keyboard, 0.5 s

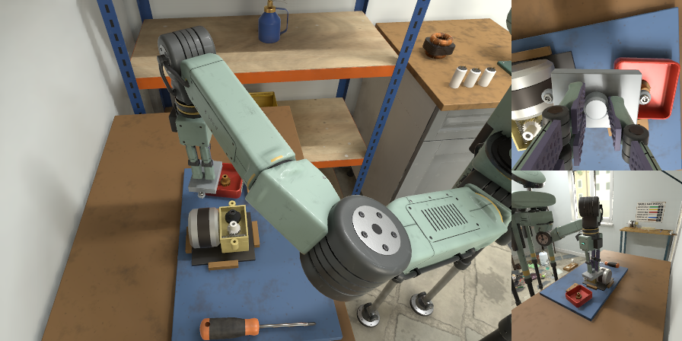R -105 484 467, -1 100 0, 10 0 99, 20. Camera 632, 0 73 69, 100 0 0

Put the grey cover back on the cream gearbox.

> d50 f1 s72 q10 x10
